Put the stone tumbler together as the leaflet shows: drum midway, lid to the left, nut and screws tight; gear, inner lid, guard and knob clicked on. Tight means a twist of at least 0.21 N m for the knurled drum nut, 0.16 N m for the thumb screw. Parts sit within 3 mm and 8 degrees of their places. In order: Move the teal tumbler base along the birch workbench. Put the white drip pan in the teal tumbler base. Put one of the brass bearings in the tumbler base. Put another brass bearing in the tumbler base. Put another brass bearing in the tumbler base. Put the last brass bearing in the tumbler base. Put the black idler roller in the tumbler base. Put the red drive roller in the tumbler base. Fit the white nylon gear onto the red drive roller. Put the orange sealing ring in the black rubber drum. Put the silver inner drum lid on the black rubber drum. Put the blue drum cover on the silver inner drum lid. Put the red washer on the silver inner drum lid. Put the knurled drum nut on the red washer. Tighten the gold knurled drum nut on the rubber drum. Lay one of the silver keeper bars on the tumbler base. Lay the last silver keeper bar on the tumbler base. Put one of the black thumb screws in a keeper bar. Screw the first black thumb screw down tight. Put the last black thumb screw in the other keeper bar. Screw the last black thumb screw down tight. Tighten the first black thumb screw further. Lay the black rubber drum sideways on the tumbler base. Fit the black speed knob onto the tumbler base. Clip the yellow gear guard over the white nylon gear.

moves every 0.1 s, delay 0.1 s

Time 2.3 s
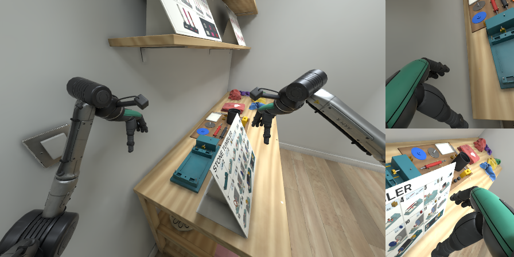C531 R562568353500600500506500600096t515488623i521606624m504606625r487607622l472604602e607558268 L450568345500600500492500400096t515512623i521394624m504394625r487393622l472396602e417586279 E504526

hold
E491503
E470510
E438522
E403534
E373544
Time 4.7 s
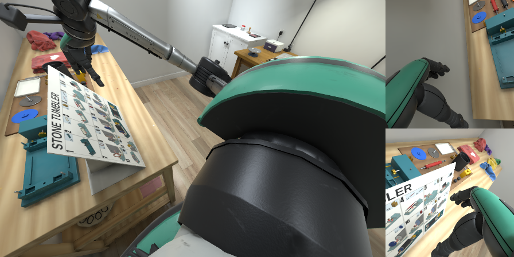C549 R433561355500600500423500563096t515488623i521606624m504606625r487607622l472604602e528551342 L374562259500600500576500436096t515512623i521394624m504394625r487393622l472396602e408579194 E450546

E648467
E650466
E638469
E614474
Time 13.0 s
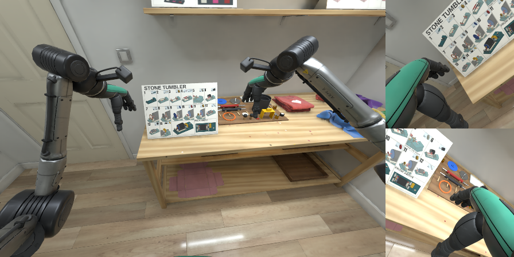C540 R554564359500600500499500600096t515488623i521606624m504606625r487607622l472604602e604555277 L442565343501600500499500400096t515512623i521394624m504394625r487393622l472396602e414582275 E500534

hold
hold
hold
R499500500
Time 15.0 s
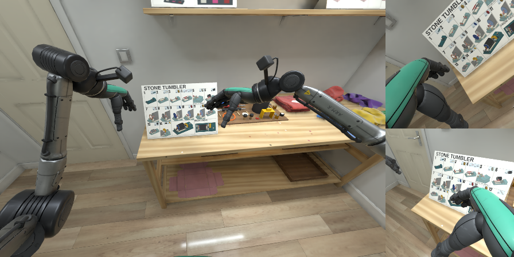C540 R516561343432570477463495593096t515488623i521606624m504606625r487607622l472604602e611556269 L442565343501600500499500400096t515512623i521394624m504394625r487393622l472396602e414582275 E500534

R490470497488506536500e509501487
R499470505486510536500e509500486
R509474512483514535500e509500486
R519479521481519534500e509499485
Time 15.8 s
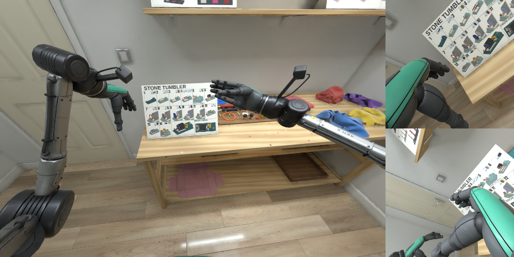C540 R522544353403476510504524597096t515488623i521606624m504606625r487607622l472604602e618556256 L442565343501600500499500400096t515512623i521394624m504394625r487393622l472396602e414583275 E500534

R547545527460533526500e505500489
R557521537459535539500e500499500
R563493544463536552500e496499510
R562479540468536559500e494497515
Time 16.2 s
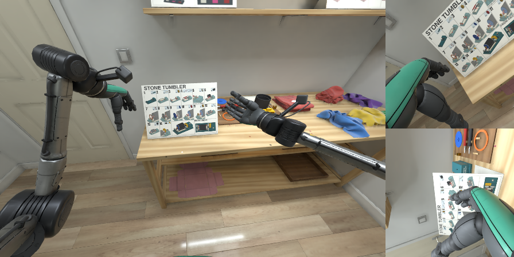C540 R540558366430463561521571568096t515488623i521606624m504606625r487607622l472604602e619556254 L442565343500600500499500400096t515512623i521394624m504394625r487393622l472396602e413582275 E500534

R555484529470534561500e493497516
R547490518472533560500e493496516
R538497507473531558500e493496515
R532507498472530556500e495497511
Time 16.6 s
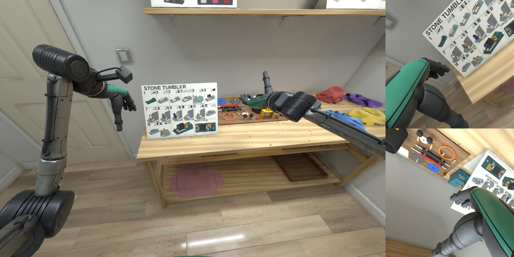C540 R568553380510475596465590527096t515488623i521606624m504606625r487607622l472604602e616554261 L442565343500600500499500400096t515512623i521394624m504394625r487393622l472396602e414583275 E500534

R529516491472528553500e498497506
R526522486473525549500e501497500
R522522482474522545500e503498496
R516517480475520542500e503497496
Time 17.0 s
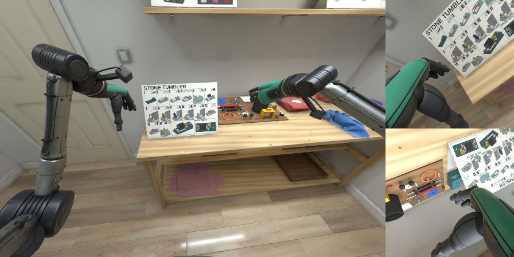C540 R580560377543526587423560520096t515488623i521606624m504606625r487607622l472604602e616553262 L442565342500600500499500400096t515512623i521394624m504394625r487393622l472396602e414582275 E500534

R510511478476518539500
R504505478478516536500
R501500479479514533500
R499496480481513530500
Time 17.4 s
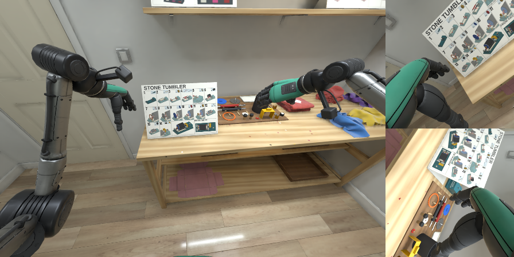C540 R584567366531577555406515531096t515488623i521606624m504606625r487607622l472604602e618552260 L442565342501600500499500400096t515512623i521394624m504394625r487393622l472396602e414582275 E500534

R498492481482511528500
R497489483484509525500
R497487485486507522500
R498487487487506519500
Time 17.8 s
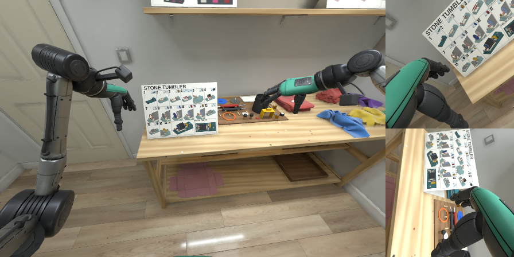C540 R582565358504595532411489544096t515488623i521606624m504606625r487607622l472604602e618552259 L442565342501600500499500400096t515512623i521394624m504394625r487393622l472396602e414582275 E500534

R498488488489505517500
R499489490491503514500e502496497
R499491492493502510500
R500492495495502507500
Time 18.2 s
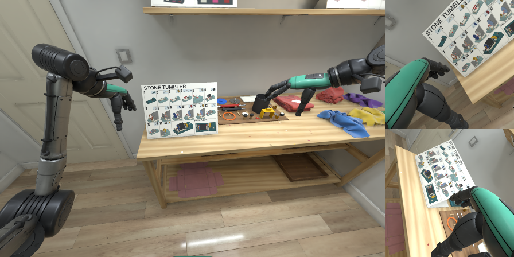C540 R581561353485597519417478551096t515488623i521606624m504606625r487607622l472604602e619551258 L442565342501600500499500400096t515512623i521394624m504394625r487393622l472396602e414582275 E500534

R499496496497501505500
hold
hold
hold
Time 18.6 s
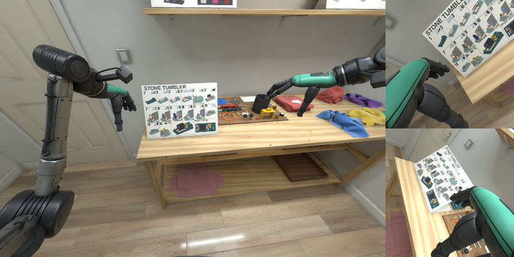C540 R580559351478597514420474554096t515488623i521606624m504606625r487607622l472604602e619551257 L442565343501600500499500400096t515512623i521394624m504394625r487393622l472396602e414583275 E500534

hold
L498502500499502500500
L494506500498506501500e492500495
L490512499497512502500e484499490
R499499500 L485515498497517502500e477498485
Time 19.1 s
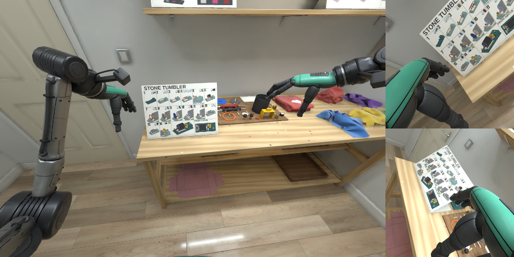C540 R580559351478597515420474554096t515488623i521606624m504606625r487607622l472604602e619551257 L441567343499600498494498400096t515512623i521394624m504394625r487393622l472396602e412582274 E500534

L481518497496521501500e472496481
L477518495497524500500e468493477
L475516493498526498500e465489474
L474512491500526496500e464486472
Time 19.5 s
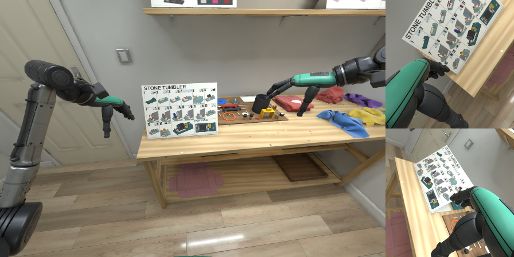C540 R580559351478597515420474554096t515488623i521606624m504606625r487607622l472604602e619551258 L433574341497600494464493407096t515512623i521394624m504394625r487393622l472396602e402581267 E500534

L473505490502525493500e464482470
L474498489504523492500e466478470
L476490490507521491500e470474471
L478485492509518490500e474473473
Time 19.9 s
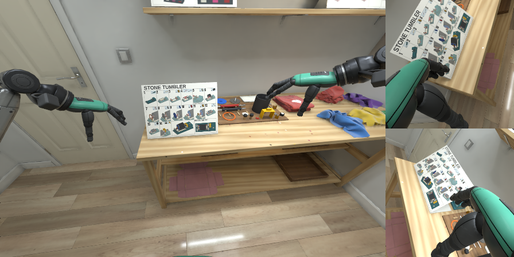C540 R580558351478597515420474554096t515488623i521606624m504606625r487607622l472604602e619551258 L422575337504600498435501424096t515512623i521394624m504394625r487393622l472396602e388573255 E500534

L480481495510514491500e478474476
L483479497510510492500e482476481
L487480499509507493500e487479485
L491482500507505495500e491483489
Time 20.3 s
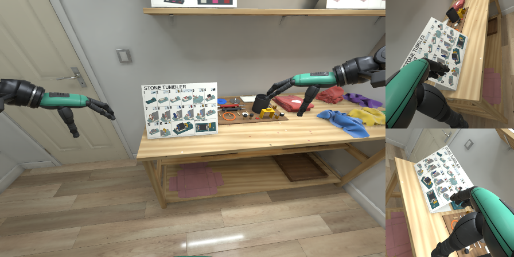C540 R580559351478597515420474554096t515488623i521606624m504606625r487607622l472604602e619551258 L415568336516598510423519439096t515512623i521394624m504394625r487393622l472396602e378563246 E500534

L494488499505503497500e494488493
Le497495496
L499499500
hold
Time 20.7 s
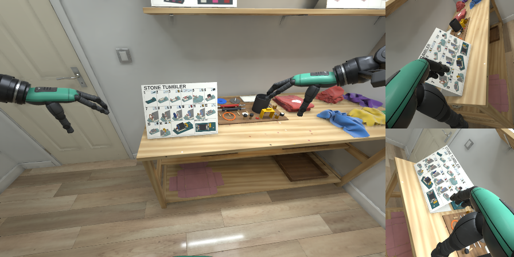C540 R580558351478597514420474554096t515488623i521606624m504606625r487607622l472604602e619551258 L413564336521597515422526443096t515512623i521394624m504394625r487393622l472396602e375558242 E500534

hold
hold
R500501500
R500505500e498508502 L500505500e502509502
R500513501e497520505 L500512501e504521505
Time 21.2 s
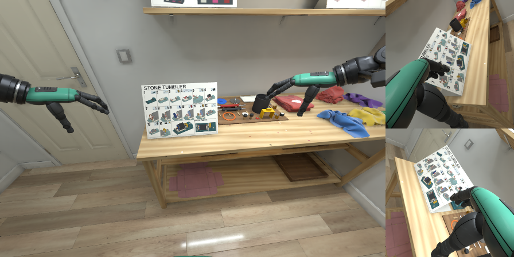C540 R580559351478597515420474554096t515488623i521606624m504606625r487607622l472604602e619552258 L413564336520597515422526443096t515512623i521394624m504394625r487393622l472396602e376558242 E500534

R500521501499500500500e497530506 L501521501499500499500e504531506
R500527502e498535506 L500527501e504535506
R500529501e498535505 L500529501e504536505
R500526500e499532504 L500526500e503532505
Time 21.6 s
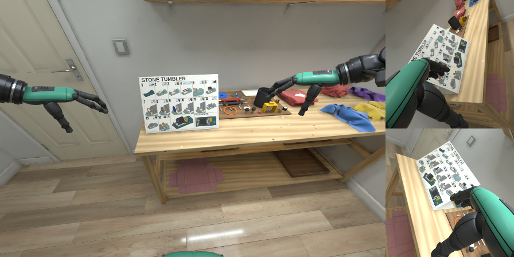C542 R580560348478597514420474554096t515488623i521606624m504606625r487607622l472604602e618555256 L413565332521597514422526443096t515512623i521394624m504394625r487393622l472396602e378563240 E500534

R500522499e500528504 L500522500e502529505
R500520500e500527505 L500521499e501528505
R500521500e500528505 L500521500e501529505
R499521500e500528505 L500521500e501529506
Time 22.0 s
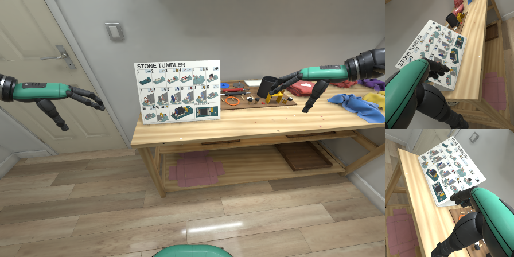C544 R580559344478597514420474554096t515488623i521606624m504606625r487607622l472604602e618555253 L413564329521597515422526443096t515512623i521394624m504394625r487393622l472396602e378562238 E500534

R499521500e500528505 L500520500e501529506
R500520499e500528505 L500520499e501529506
R500520499e500529505 L500521499e502530507
R500518499e500529506 L500519499e502530507
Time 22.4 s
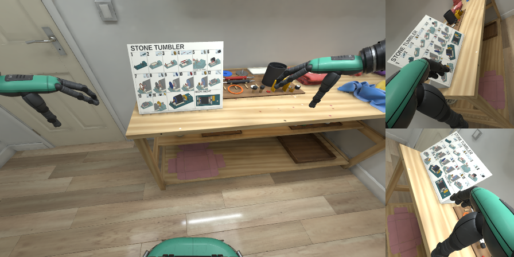C547 R580556339478597514420474554096t515488623i521606624m504606625r487607622l472604602e618555249 L413561323521597515422526443096t515512623i521394624m504394625r487393622l472396602e379563235 E500534

R500514499e500528508 L500514499e501528509
R500506498e499521508 L500506499e500520509
R499499499501500500500e499510505 L501500498501500500500e501510506
R500496499e499501502
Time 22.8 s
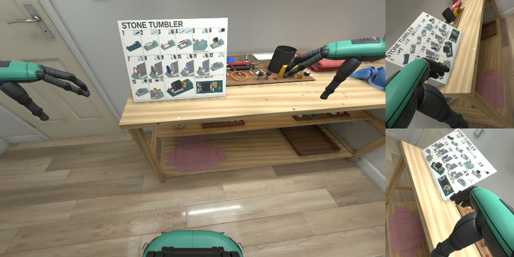C550 R580550333478597514420474554096t515488623i521606624m504606625r487607622l472604602e618555247 L413555318521597515422526443096t515512623i521394624m504394625r487393622l472396602e379564233 E500534

hold
hold
hold
hold
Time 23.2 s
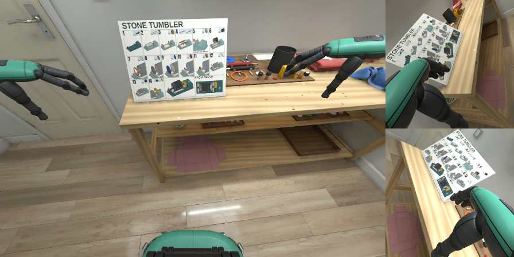C550 R580550334478596515420474554096t515488623i521606624m504606625r487607622l472604602e618556248 L413555318521596516422526443096t515512623i521394624m504394625r487393622l472396602e380565233 E500534

B502500500
B506500500
B511501500
B516502500
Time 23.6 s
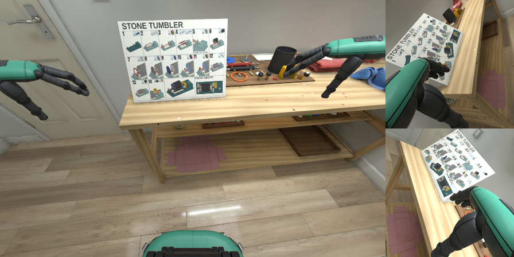C550 R580550334478596515420474554096t515488623i521606624m504606625r487607622l472604602e618556248 L413555318521596516422527443096t515512623i521394624m504394625r487393622l472396602e380565234 E500534

L499501502 B520502501
B524502501
B528502501
B532503500
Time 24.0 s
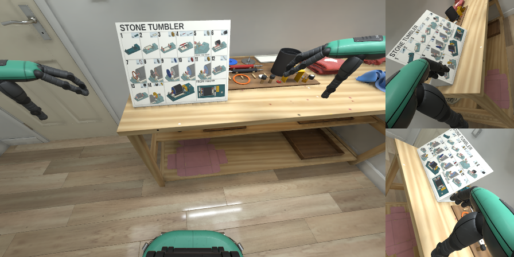C550 R580550334478596515420474554096t515488623i521606624m504606625r487607622l472604602e618556247 L413555318521596516422526443096t515512623i521394624m504394625r487393622l472396602e380565232 E500534

B535503501
B538504501
B540504501
B542504500
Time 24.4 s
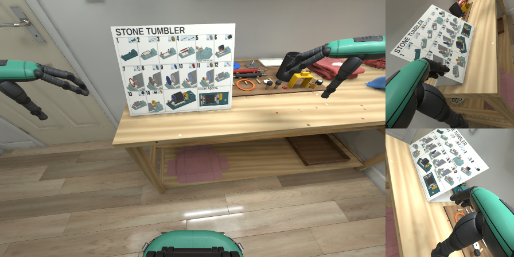C550 R580550334478596515420474554096t515488623i521606624m504606625r487607622l472604602e618556246 L413555318521596516422526443096t515512623i521394624m504394625r487393622l472396602e380565231 E500534

B543503501
B544504501
B544504501
B544504501
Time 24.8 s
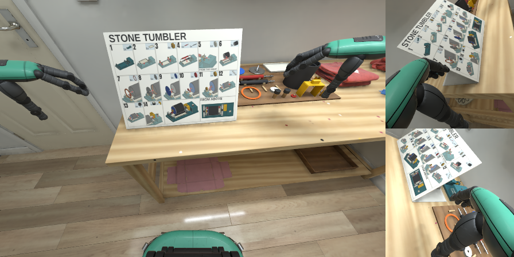C550 R580550334478596515420474554096t515488623i521606624m504606625r487607622l472604602e618556245 L413555318521596516422526443096t515512623i521394624m504394625r487393622l472396602e380565231 E500534

B543504501
B542504501
B540503501
B538503501
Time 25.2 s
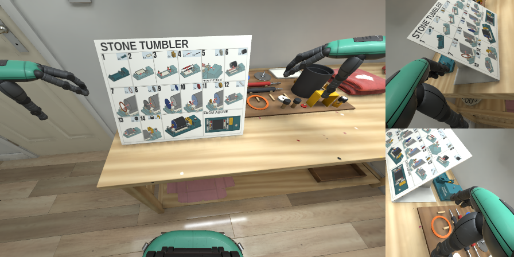C550 R580550334478597515420474554096t515488623i521606624m504606625r487607622l472604602e618556248 L413555318521596516422526443096t515512623i521394624m504394625r487393622l472396602e380565233 E500534

B535503501
B532503501
B528503501
B525503500
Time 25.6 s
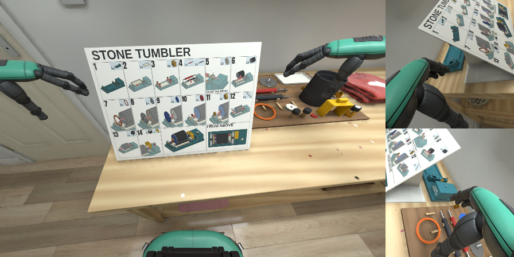C550 R580550333478597515420474554096t515488623i521606624m504606625r487607622l472604602e618556247 L413555318521596515422526443096t515512623i521394624m504394625r487393622l472396602e380565233 E500534

B520502500
B516501500
B511501500
B507500500
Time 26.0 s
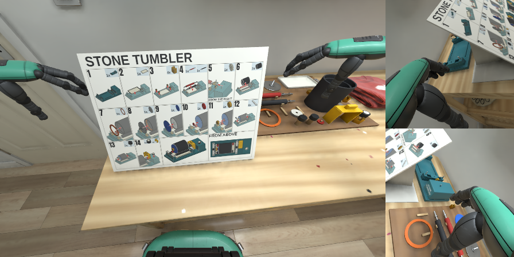C550 R580550334478597515420474554096t515488623i521606624m504606625r487607622l472604602e618556247 L413555318521596515422526443096t515512623i521394624m504394625r487393622l472396602e380565233 E500534

hold
hold
hold
hold
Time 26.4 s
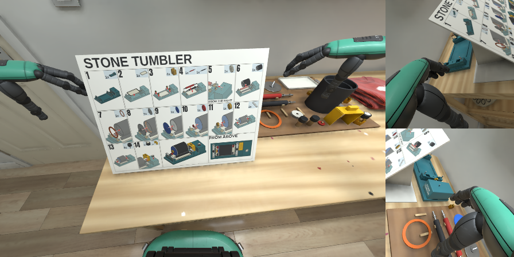C550 R580550334478597515420474554096t515488623i521606624m504606625r487607622l472604602e618556248 L413555318521596516422526443096t515512623i521394624m504394625r487393622l472396602e379565233 E500534

hold
hold
hold
R495502505500496500500t500502501i500498501m500498500r500498500l500499501 L502501510500503500500t500498501i500502501m500502500r500502500l500501501
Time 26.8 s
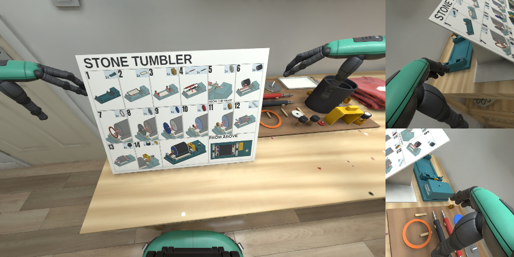C550 R580550334478597515420474554096t515488623i521606624m504606625r487607622l472604602e618556248 L413555318521596516422526443096t515512623i521394624m504394625r487393622l472396602e380565233 E500534

R488505512500492500500t500504501i500495501m500495500r500495500l500497502 L504502522500507501500t500493501i500507501m500508500r500508500l500505503
R480508521500487499500t500504501m500495500r500495500 L505504535500511501500t500489501i500511501m500512500r500512500l500508504
R476510526499484499500t500505501i500498501m500499500l500497501 L506506543500514501500t500487500i500513500m500512500r500512500l500508504e510487547
R473510529499482498500t500502500m500498500 L507507549500515501500t500488500i500511500m500512500r500512500l501508504
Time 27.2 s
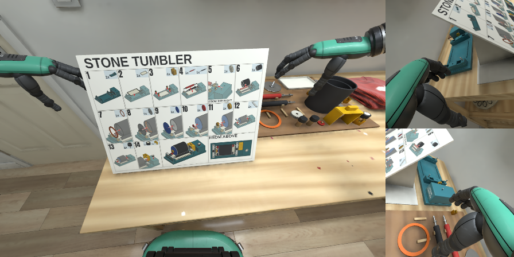C550 R573553341477597510412475540094t515493624i521601625m504602625r488601622l472601604e611557259 L415557330522597512415525454079t515500624i521407626m504406625r488405622l472403606e380559245 E500534

R471511530500482498500i500499500 L510507552500516501500t500488500i500511500m500512500r500512500l501508503
R470511530501481499500 L512505552500517501500t500487500i500512500m500512500r500512500l500510502
R470511529500481499500 L514505549500517501500t500494500i500504500m500505500r500505500l500507501
R469509524501483499500 L521505538500513502500t500496500i500505500m500505500r500505500l500505500
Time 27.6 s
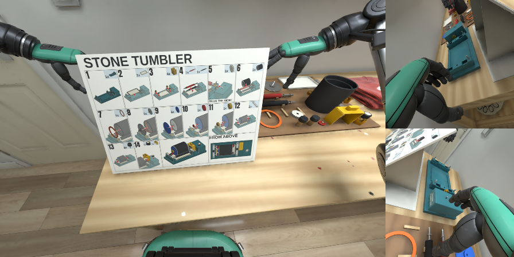C550 R562557351476597504405476518091t515494624i521600626m504600625r488601622l472600604e601554272 L419559348523597506407524472053t515487624i521420626m504419625r488419622l473414610e390555265 E500534

R468508517502486498500 L528505525501508502500t499500500i500501500m500501500l500505500
R466507508502490498500 L534505514501505501500t501488499i500508499m500504499
R465505501503492499500 L537504508501503501500t500498500i500501500m500502500l500502500
R464504498503494500500 L538504507500503501500t501491499i500506500m500504500
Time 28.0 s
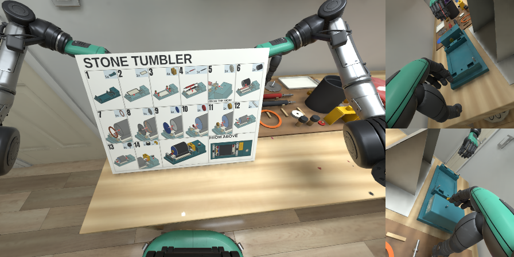C550 R549561357478598501402478500091t515494624i521600625m504600625r488601622l472600604e588549283 L430562358522597503404522483042t515480624i521425625m504422625r488422622l472420609e402549278 E500534

R464505498503494500500 L538504507t500504500i500498500m500500501
R465507498503495499500 L538505507500502500500i500498500m500499500
R469508498503495499500 L537505507500503500500
R479509498502496500500 L535505506501503500500
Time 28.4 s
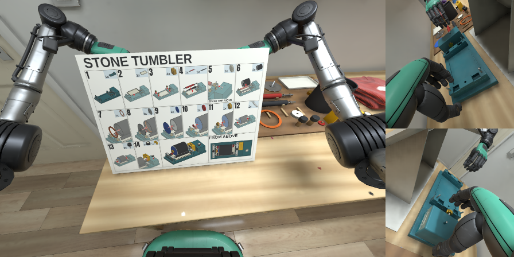C550 R535563356479598504403479491091t515494624i521600625m504600625r488601622l472600604e583552285 L446564360521598502403521487044t515482624i521423625m504423625r488422622l472420609e408551282 E500534

R490509499 L532506506501502500500
R498507499 L523509504500501500500
L512509502500501500500
L503507500
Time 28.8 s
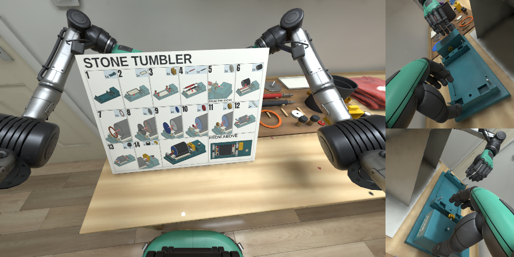C550 R530566356478598505403479488091t515494624i521600625m504600625r488601622l472600604e580554285 L457567362521598502403521489046t515483624i521423625m504423625r488422622l472420609e415552285 E500534

hold
hold
hold
R499504499 L501504500
R497509499 L501510501500499500500
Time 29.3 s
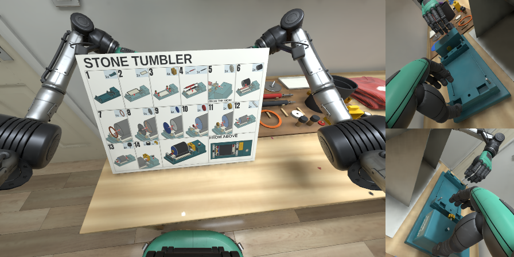C550 R531566356478598505403479488091t515494624i521600625m504600625r488601622l472600604e581554285 L457568362521598502403521490046t515483624i521423625m504423625r488422622l472420609e415553285 E500534

R497517498 L502518501
R497521499499499500500 L502522501
R499524499e502508496 L502525501
R499522500e502506496 L501524501
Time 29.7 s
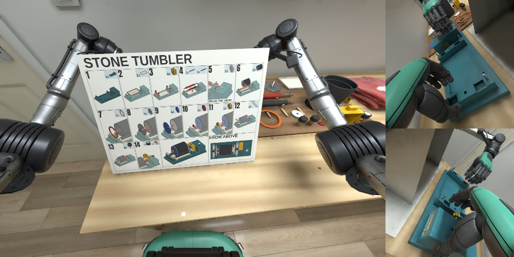C550 R530572355478598504403479488091t515494624i521600625m504600625r488601622l472600604e581557284 L458575363521598502403521489046t515483624i521423625m504423625r488422622l472420609e416555284 E500534

R501517500 L500518500
R500510499t500504500i500497500m500497500r500497500l501484505 L500510499t500498500i500503500m500503500r500503500l500502500
R500505499t500506500i500495500m500495500r500495500l501482505 L500505499t500495500i500505500m500505500r500505500l500504500
Rt500506500i500495500m500495500r500495500l500485503 Li500505500m500505500r500505500
